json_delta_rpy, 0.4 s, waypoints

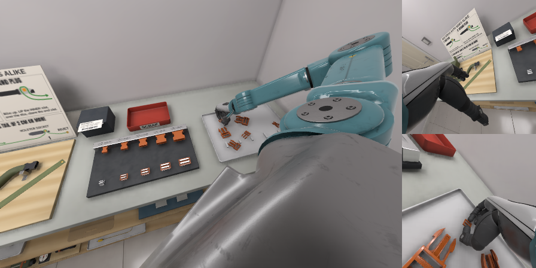R 366 -504 -1, 0 0 -100, 93 -36 0, 5, tips 18 32 106, 18 60 107, 7 43 73. L 462 226 227, 0 0 -100, -100 0 0, 96, tips 15 12 123, 21 -106 124, 4 -106 125. Base. Head -49 52. Camera 110 -57 531, 41 -47 -78, -75 -66 0

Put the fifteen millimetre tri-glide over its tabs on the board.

{"right": {"position": {"x": -0.5, "y": -0.2, "z": -0.2}, "rotation": {"roll": 0.2, "pitch": 0.4, "yaw": -0.4}, "grip": 0.00, "thumb": {"thumb_x": 0.0, "thumb_y": 3.0, "thumb_z": -1.0}, "index": {"index_x": 0.2, "index_y": -3.2, "index_z": -1.5}, "middle": {"middle_x": 0.0, "middle_y": 0.0, "middle_z": -4.3}}, "left": {"position": {"x": 0.1, "y": -0.1, "z": 0.1}}, "head": {"pan": 0.2, "tilt": 0.0}}
